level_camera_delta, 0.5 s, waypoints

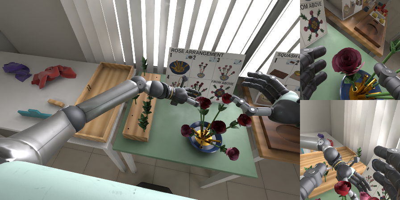R 288 331 286, -73 7 68, 67 -14 73, 74, tips 0 -47 145, 23 45 146, 0 45 146, -23 45 146. L 236 560 417, 93 38 2, 19 -42 -89, 75, tips 0 47 145, 23 -45 147, 0 -45 147, -23 -45 146. Base. Camera 739, 0 80 60, 100 0 0

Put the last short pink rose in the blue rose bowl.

R480512516498492496501t500500500i500500500m500500500r500500500 L484493499500500500499t500500500i500500500m500500500r500499500 B500500500
